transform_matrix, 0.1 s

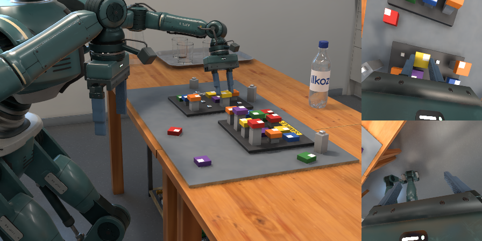R 355 -324 974, 0 0 -100, 0 -100 0, 110. L 487 417 814, 20 -32 -93, -85 -53 0, 35. Base. Camera 678 -1183 1308, -20 92 -35, 98 21 0
right matrix: 1.000 0.000 0.000 0.355 0.000 -1.000 0.000 -0.324 0.000 0.000 -1.000 0.974; gripper: 0.110
left matrix: 0.490 -0.848 0.203 0.487 -0.785 -0.530 -0.320 0.417 0.379 -0.003 -0.925 0.814; gripper: 0.035
base: 0.000 0.000 0.000

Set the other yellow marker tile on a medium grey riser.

left matrix: 0.491 -0.848 0.199 0.487 -0.788 -0.530 -0.314 0.417 0.372 -0.002 -0.928 0.813; gripper: 0.050
